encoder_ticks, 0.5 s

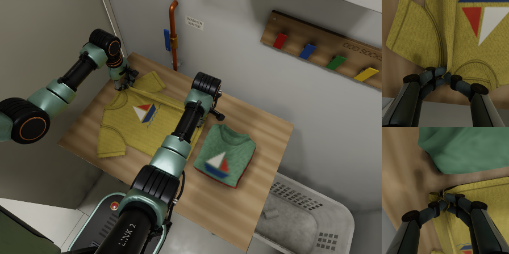R joints 33 -9 59 -6 -89 -171, 597 -151 832, 5 4 -100, -100 8 -4, 0, tips 0 -6 142, 12 7 144, -12 7 144. L joints 30 -7 64 -4 -91 5, 587 177 832, 5 -2 -100, -100 -4 -5, 0, tips 0 5 142, 12 -7 144, -12 -6 144. Torso joints 787. Base. Camera 242 -287 1608, 36 18 -91, 48 -88 2
2421,1948,2719,1985,1036,105,0,0,-6,142,12,7,144,-12,7,144,2389,1974,2774,1998,1014,2104,0,0,5,142,12,-7,144,-12,-6,144,787,0,0,2048

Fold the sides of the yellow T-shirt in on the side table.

2308,1949,2982,2025,941,89,1,0,14,129,12,-10,136,-12,-11,135,2286,1969,3019,2010,923,2084,0,0,-16,129,12,11,135,-12,10,135,787,0,0,2048
